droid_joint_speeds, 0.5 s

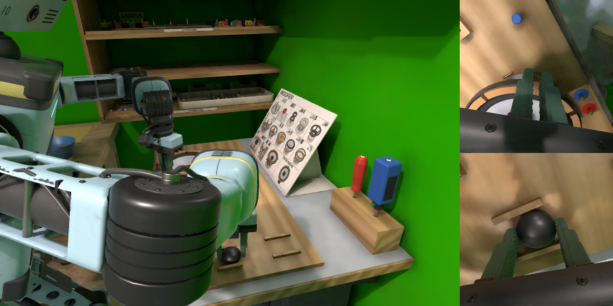R joints 110 54 -109 111 -97 72 -7, 443 -271 32, 0 1 -100, 91 -41 0, 44. L joints 107 21 -91 114 -94 89 -57, 382 34 118, 0 0 -100, -51 86 0, 9. Torso joints 454. Base. Camera 237 -705 505, 40 82 -42, 89 -45 -3

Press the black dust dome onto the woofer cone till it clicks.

[0.05, 0.01, 0.03, 0.03, 0.05, 0.06, 0.00, 0.64, 0.05, 0.02, 0.04, 0.01, 0.06, 0.04, -0.01, 0.78, 0.000, 0.000, 0.000, 0.000]
